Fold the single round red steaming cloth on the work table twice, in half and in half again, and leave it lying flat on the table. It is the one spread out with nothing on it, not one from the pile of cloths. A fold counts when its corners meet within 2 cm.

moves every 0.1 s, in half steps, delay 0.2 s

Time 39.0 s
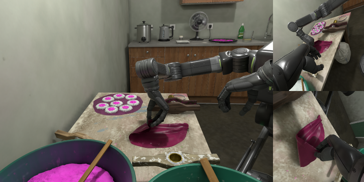C521 R516599414460589479591542504000t516537625i522551626m504548626r488547622l473549609e547565484 L578569381496600507570508429027t515474625i521432626m504433625r488432621l473430609e660527315

R567514530508464506500e506492536
R566518534508464503500e509500536
R560520537508464503500
R553520535508462500500
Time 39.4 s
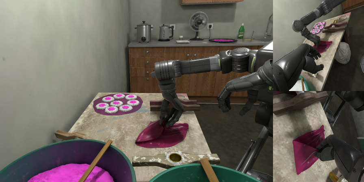C521 R530602418460588474583547530000t516537625i522551626m504548626r488547622l473549609e548563491 L578569381496600507570508429027t515474625i521432626m504433625r488432621l473430609e660527316

R547518535508462500500
R542516532509462497500
R536516529509462497500
R529514522509462497500e503498511
